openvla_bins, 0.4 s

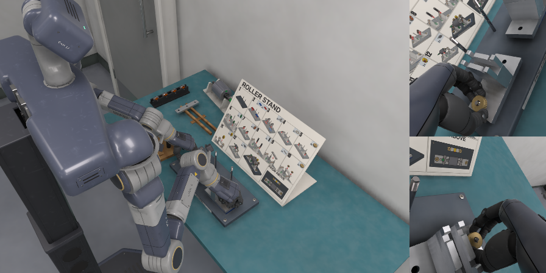R 82 230 1278, 0 70 71, 98 15 -15, 18, tips 15 32 124, 25 65 125, 5 65 125, -10 43 56, -22 42 51. L -74 91 1421, 1 70 71, -100 4 -3, 18, tips 15 -33 123, 24 -66 125, 4 -67 125, -10 -43 56, -22 -42 50. Base. Camera 1130, 0 -70 -71

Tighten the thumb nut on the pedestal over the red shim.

131 128 128 127 68 66 69 126 112 133 130 140 131 128 138 131 128 128 128 128 128 128 131 128 129 127 68 67 68 127 148 135 130 114 132 127 113 133 128 128 128 128 128 128 128 128 128
